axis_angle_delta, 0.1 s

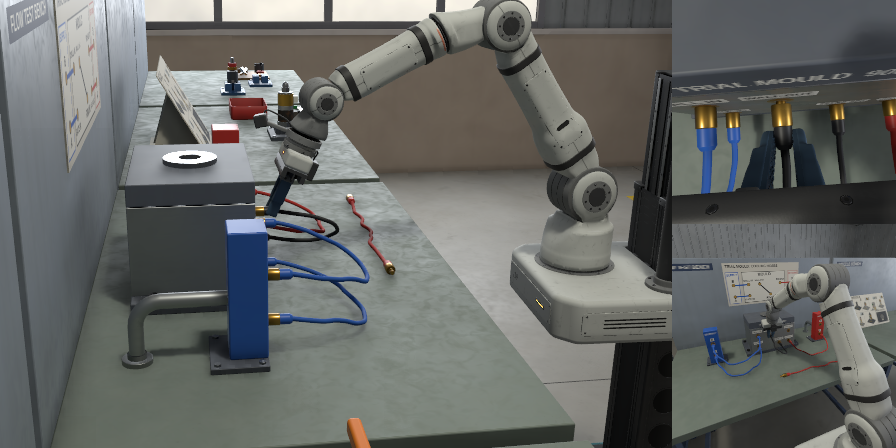R 704 97 141, 41 2 -91, 4 -100 0, 15. Camera 784 1684 630, -12 -94 -31, -99 12 1

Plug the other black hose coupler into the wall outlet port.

position: 1.7 0.0 0.0; rotation: 0.00 -0.99 -0.14 1.1; gripper: 0.0
